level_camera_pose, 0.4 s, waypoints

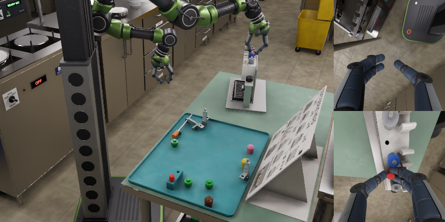R 409 655 1639, -5 100 3, -97 -5 23, 5, tips 0 -12 145, 12 8 145, -12 13 146. L -13 862 1752, 20 98 1, -98 20 -4, 20, tips 0 19 145, 12 -18 147, -12 -18 147. Base. Camera 1772, 0 51 86, 100 0 0
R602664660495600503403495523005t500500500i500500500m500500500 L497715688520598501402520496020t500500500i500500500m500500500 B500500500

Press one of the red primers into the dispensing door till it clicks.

R603664659495600503403494523000t500516493i500492497m500487495 L497716688519598501402519496021
